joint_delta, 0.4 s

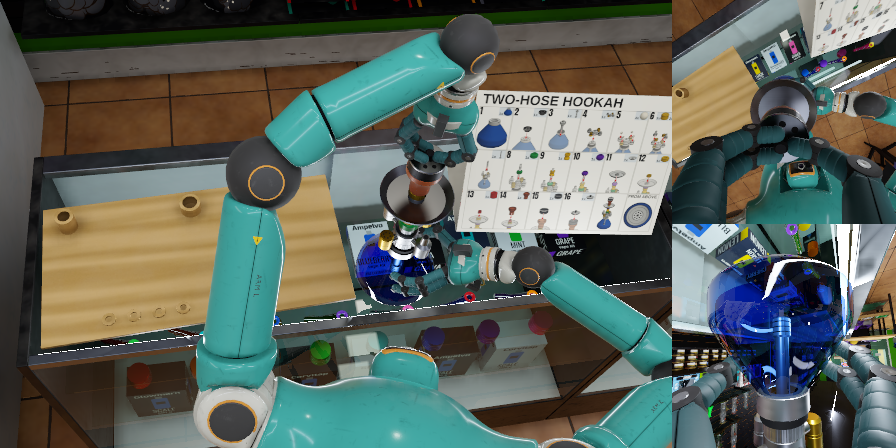R joints 62 56 -52 117 102 -36 -118, 409 31 83, 9 90 -42, -100 8 -2, 94, tips 0 -57 145, 12 61 146, -12 49 146. L joints 147 40 -98 62 -42 108 -44, 411 42 378, 1 2 -100, -12 -99 -2, 1, tips 0 11 129, 12 -8 130, -12 -8 130. Torso joints 485. Base. Camera -257 95 1190, 54 6 -84, 22 -97 7

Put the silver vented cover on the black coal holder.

R501497495499497498503485t500508501i500496501m500495500 L502499501495500504498507t500504501i500496500m500496500 B500500500
